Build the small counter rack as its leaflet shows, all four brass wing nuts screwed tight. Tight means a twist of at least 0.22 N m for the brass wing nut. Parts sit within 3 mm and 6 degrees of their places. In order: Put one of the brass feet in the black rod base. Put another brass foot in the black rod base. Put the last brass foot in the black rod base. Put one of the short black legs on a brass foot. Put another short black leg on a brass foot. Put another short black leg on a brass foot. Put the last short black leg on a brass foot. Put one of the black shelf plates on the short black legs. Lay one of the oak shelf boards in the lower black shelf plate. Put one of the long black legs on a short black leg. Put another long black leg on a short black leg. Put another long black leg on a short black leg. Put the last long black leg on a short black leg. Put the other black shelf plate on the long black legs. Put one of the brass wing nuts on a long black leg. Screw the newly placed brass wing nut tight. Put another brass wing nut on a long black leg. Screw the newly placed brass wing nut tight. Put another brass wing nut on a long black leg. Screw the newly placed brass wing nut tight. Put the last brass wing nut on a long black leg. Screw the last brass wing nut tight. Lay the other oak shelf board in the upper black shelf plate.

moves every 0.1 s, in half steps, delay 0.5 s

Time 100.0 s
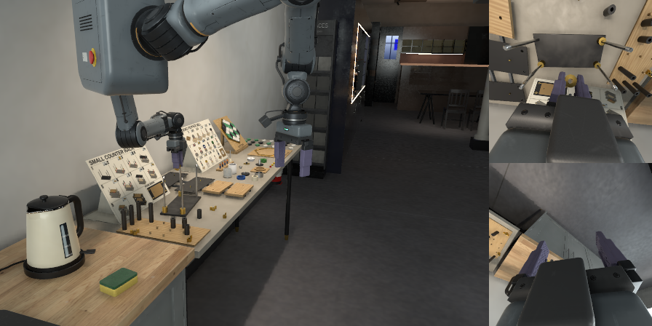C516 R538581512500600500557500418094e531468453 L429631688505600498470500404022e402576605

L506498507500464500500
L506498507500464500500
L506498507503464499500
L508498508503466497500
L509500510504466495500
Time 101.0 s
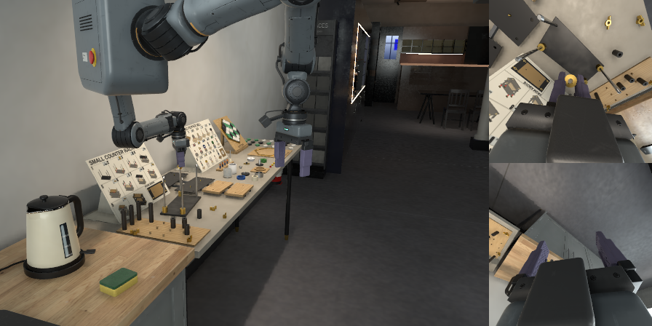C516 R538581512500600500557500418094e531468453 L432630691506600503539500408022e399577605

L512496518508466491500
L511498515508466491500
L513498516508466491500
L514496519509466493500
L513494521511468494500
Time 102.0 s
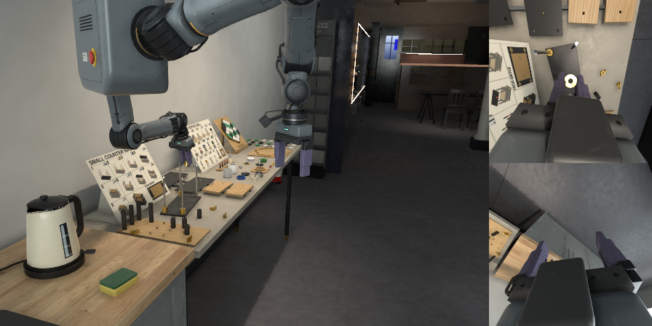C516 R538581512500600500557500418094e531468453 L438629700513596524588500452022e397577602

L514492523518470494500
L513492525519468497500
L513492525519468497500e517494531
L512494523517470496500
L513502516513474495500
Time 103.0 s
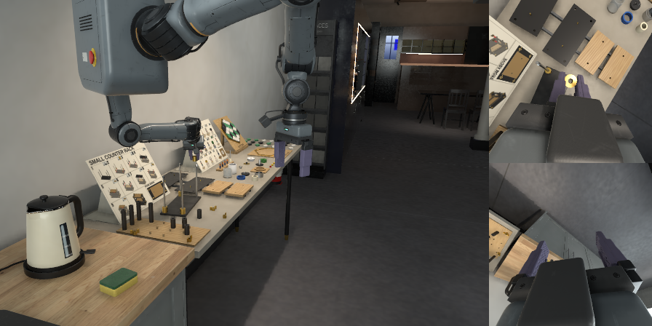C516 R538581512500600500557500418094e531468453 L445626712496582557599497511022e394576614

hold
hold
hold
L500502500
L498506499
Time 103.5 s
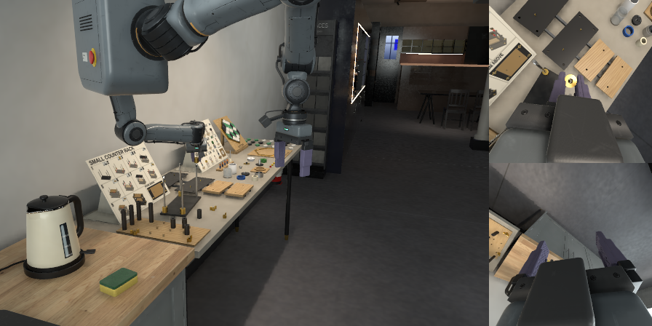C516 R538581512500600500557500418094e531468453 L446628714492579560598496520022e398575615

L498508499
L501510498
L501510498
L500510500
L500512500
L500510500
L499510497
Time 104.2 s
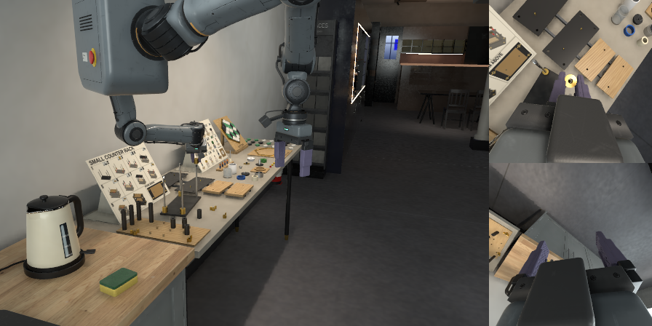C516 R538581512500600500557500418094e531468453 L446630714492580560598496520022e398575615

L499510497
L501508498
hold
L499502497
hold
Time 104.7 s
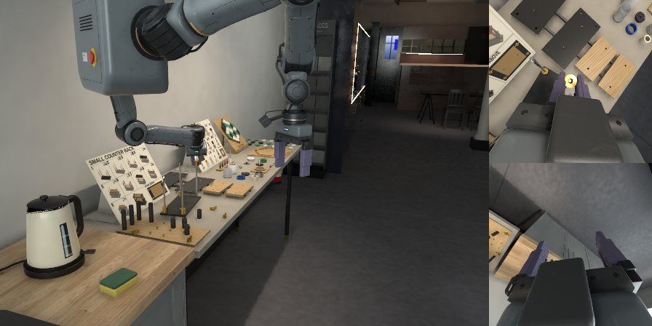C516 R538581512500600500557500418094e531468453 L446633714492579560598496519022e399575614

hold
L500508500496500500500
L502520501490500504500
L502538501491500507500
L499556502
L498572499
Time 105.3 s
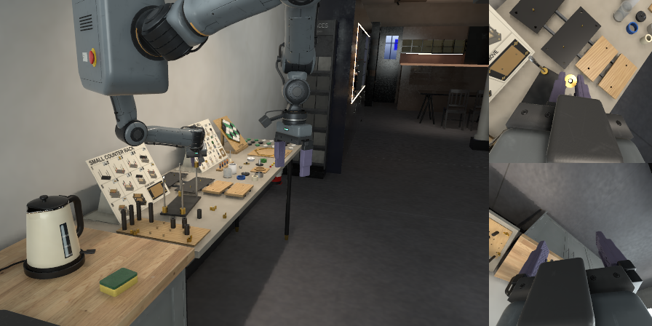C516 R538581512500600500557500418094e531468453 L446634714492579560598495519022e399575614

L500580500
L502582501
L500582500
L501578498
L501570498
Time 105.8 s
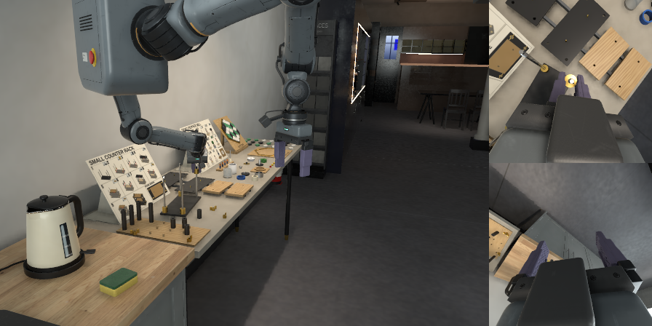C516 R538581512500600500557500418094e531468453 L446644714489582556598500519022e403574616

L501552498
L500530500498500499516
L498516499
hold
L501502498500500500500
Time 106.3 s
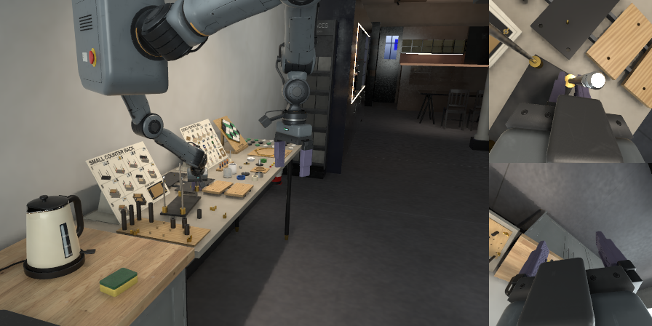C516 R538581512500600500557500418094e531468453 L446667714489582556598500520022e412570622

hold
L500500500
hold
hold
hold
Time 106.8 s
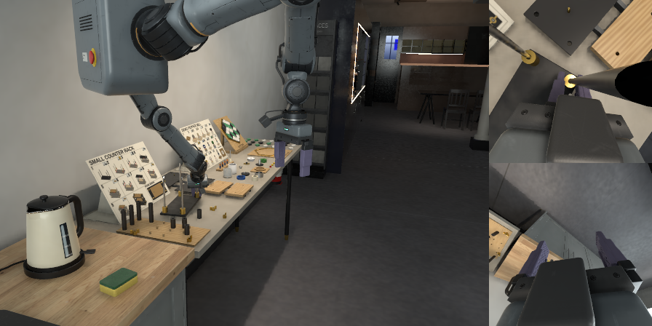C516 R538581512500600500557500418094e531468453 L446673714490582556598499519031e419565630

L504486486
L506470470
L511468453500502500503
L526464444502508501500
L545472435502514501500
L562488426500522500500
L571494426502528501500e484510456
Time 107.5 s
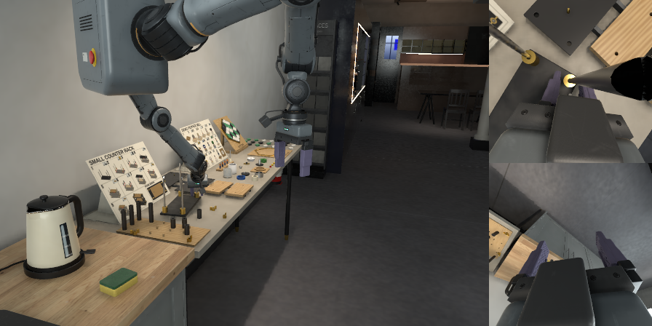C516 R538581513500600500557500418094e531468453 L447672713490582556598499519038e417567627

L569496421503532499500
L551498415503534499500
L531498411502534501500
L503498412502534501500
L476498414503534499500
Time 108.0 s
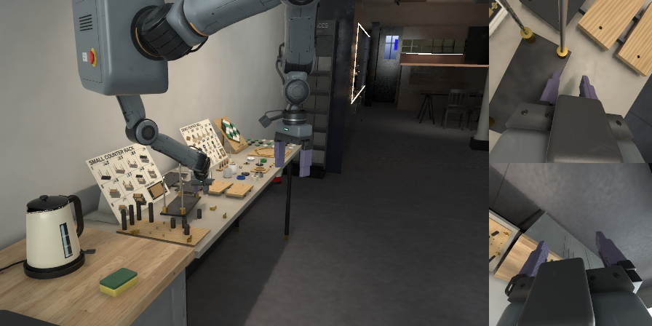C516 R538581512500600500557500418094e531468453 L458664695497582557600499506041e409575607

L455500416503530499500
L449500420501528498500
L456498435501524498500
L465498455502518501500
L479500472502512501500
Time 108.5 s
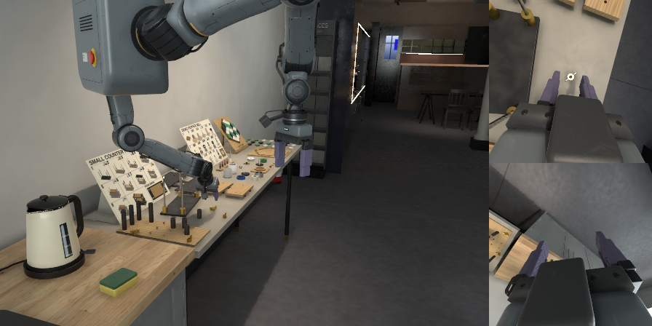C516 R538581512500600500557500418094e531468453 L468663674514581557597500477041e399577595

L491500485
L496500494500502500500
hold
hold
hold
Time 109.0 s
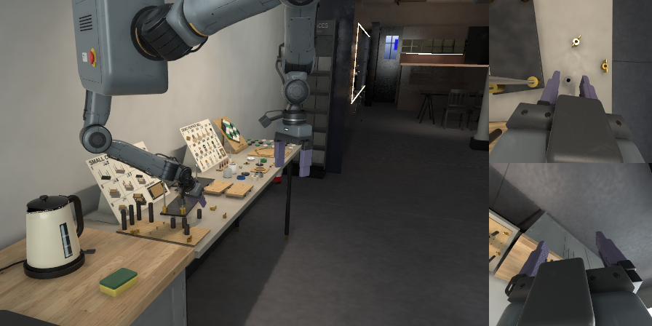C516 R538581512500600500557500418094e531468453 L456663653528580553588500453041e374575583

L506520511
L510540522
L511546520
L508542512
L504530506
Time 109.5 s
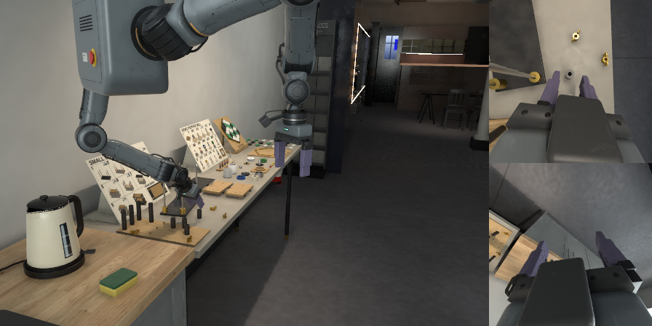C516 R538581512500600500557500418094e531468453 L455663652529580553588500452041e373575582

L501516503
L498508499
L500502500
hold
L500500500500500500460
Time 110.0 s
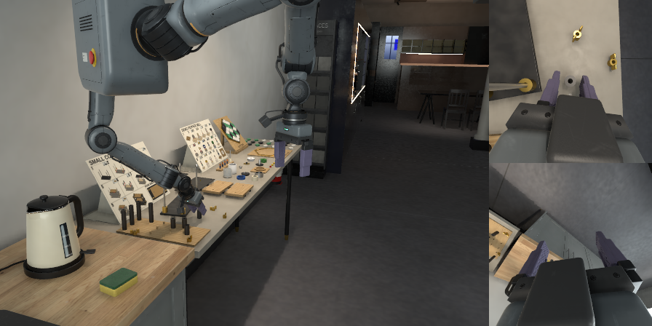C516 R538581512500600500557500418094e531468453 L457673656529580553588500452041e380577587

hold
hold
hold
hold
hold
hold
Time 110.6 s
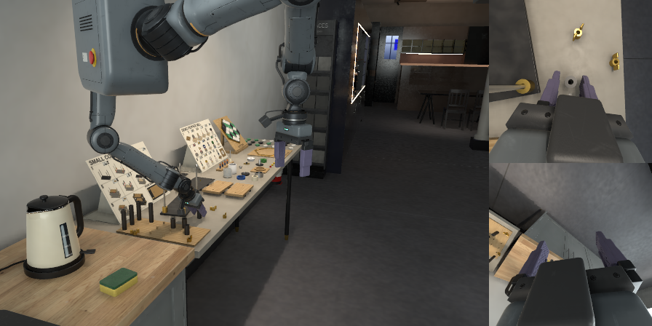C516 R538581512500600500557500418094e531468453 L457674656529580553588500452041e381577588

hold
L500470500
L500440500
L498418499498504499500e450490490
L500404500496508498500
L497394503496510498500
L491394505496512498500
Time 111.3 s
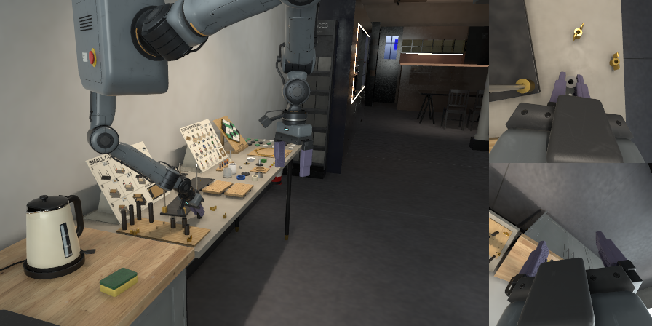C516 R538581512500600500557500418094e531468453 L457674656529580553588500452020e381577588

L472400510496512498500
L454408515498510499500
L440420518498510499500
L435434520496510498500
L441460516496508498500
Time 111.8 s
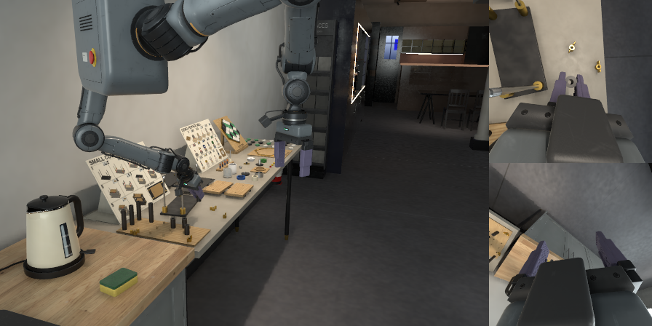C516 R538581512500600500557500418094e531468453 L456648656533581548585498447020e366573584

L459484511498506499500
L480500507
L494506504
hold
hold
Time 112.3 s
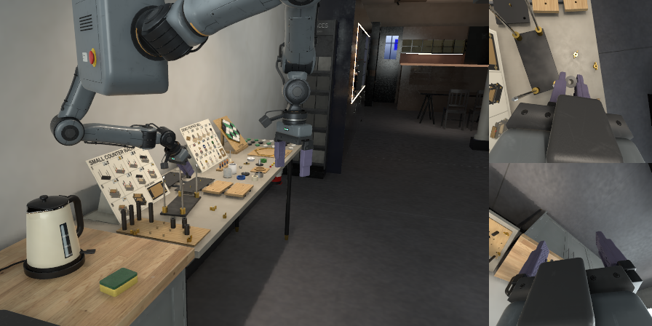C516 R538581512500600500557500418094e531468453 L444627660537582543580496440020e352567582

hold
L500502500
L498508499
L498510499498500499500
L498512499
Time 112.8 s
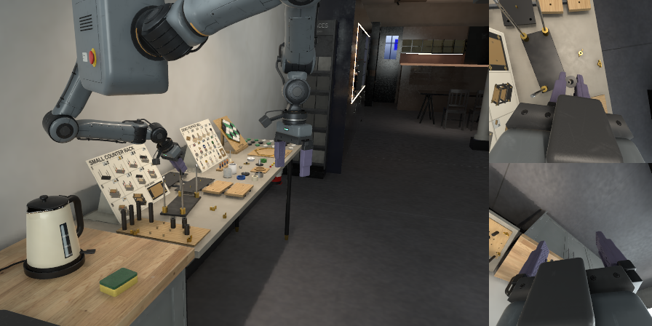C516 R538581512500600500557500418094e531468453 L438626662539582542578495437020e349565581

L499512502
L500510500
L500510500
L499512502
L499512502
L499510502
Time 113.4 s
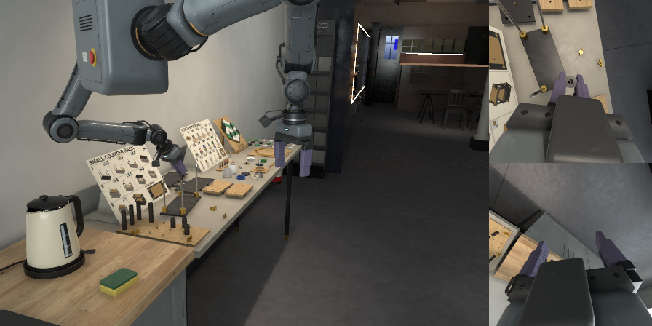C516 R538581512500600500557500418094e531468453 L438629662539582541578494438020e349565581

L499508502
hold
L498502504
hold
hold
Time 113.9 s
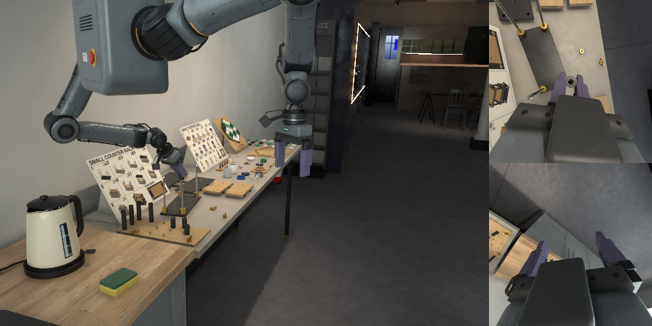C516 R538581512500600500557500418094e531468453 L438632662539582541578494437020e349566582

L502508501507500503500
L500518500514500504500
L498534499
L498548499
L500564500
L498572499
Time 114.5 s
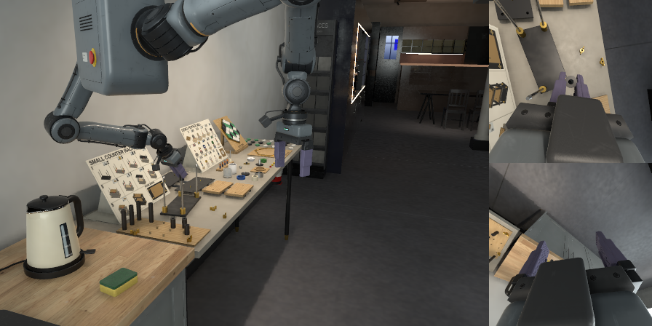C516 R538581512500600500557500418094e531468453 L438633661539582541578494437020e350566582

L498576499
L500574500
L500566500
L500554500
L500536500
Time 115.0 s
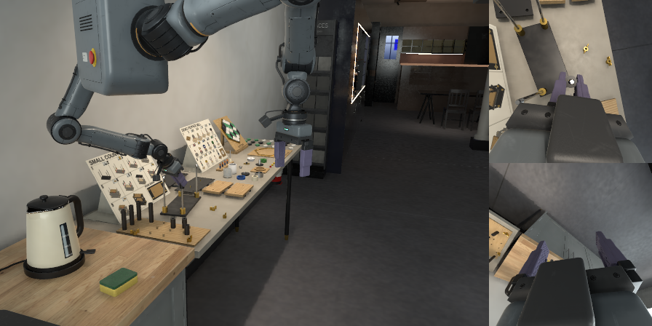C516 R538581512500600500557500418094e531468453 L438646661538580546578499437020e353568583

L500520500500500500515
L500508500
hold
L500500500
hold
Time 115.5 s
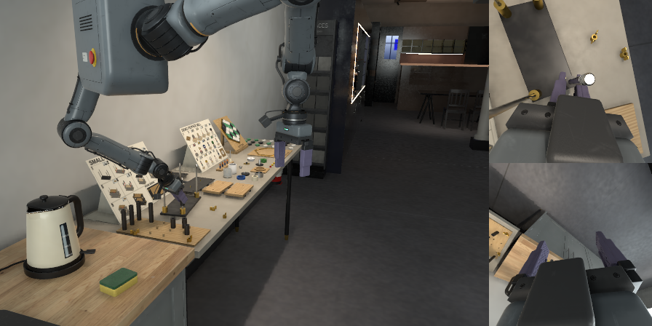C516 R538581512500600500557500418094e531468453 L438663661538580546578499437020e359571586

hold
hold
hold
L487484486
L475468467500500500506
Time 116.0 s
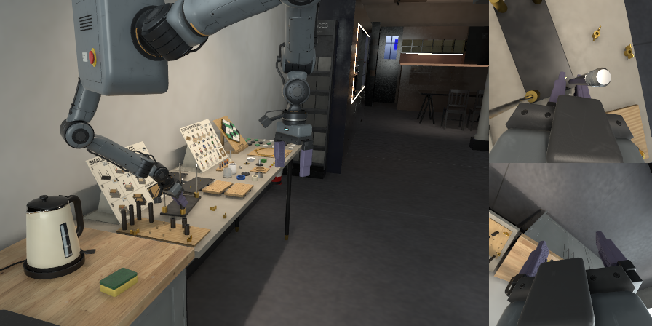C516 R538581512500600500557500418094e531468453 L438665661538580546578499437028e360571586

L468466447500504500500
L476470433502512501500
L481486416502522501500
L488504406501528498500
L493510404501530498500
L495510411500530500500
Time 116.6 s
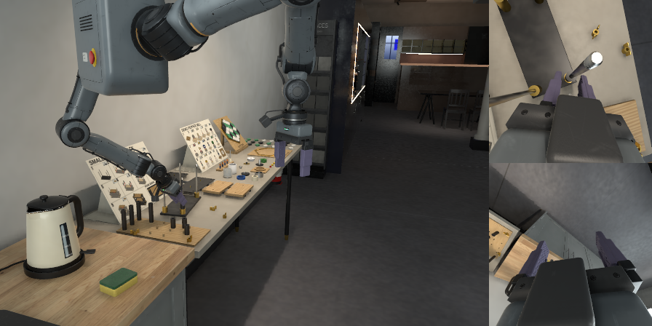C516 R538581512500600500557500418094e531468453 L435662658538580546578499437035e356569583

L495508430500524500500
L495506455500516500500
L498504473500508500500
L501502487500504500500
L500502496
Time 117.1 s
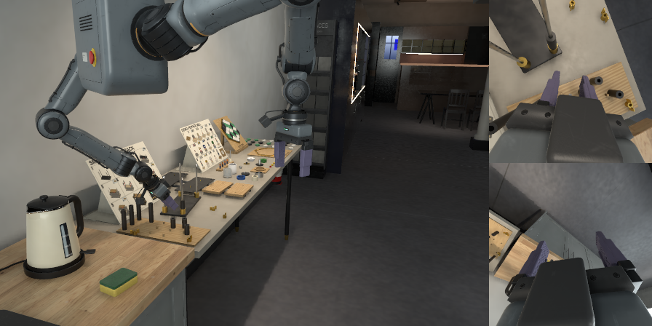C516 R538581512500600500557500418094e531468453 L431659635547580538563499423041e344561575

hold
L500500500
hold
L502504501
L512522507
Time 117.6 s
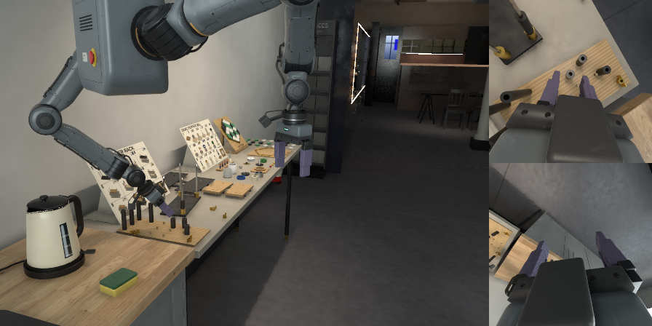C516 R538581512500600500557500418094e531468453 L430661623551580531552500415041e340558574

L522538514
L522544514
L513542510
L505530504
L504518502
hold
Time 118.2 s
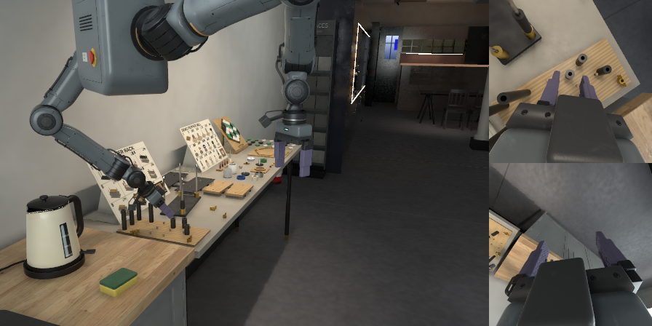C516 R538582512500600500557500418094e531468453 L431663624551580531552500415041e342559575

L500502500
L498500499500500500460
hold
hold
hold
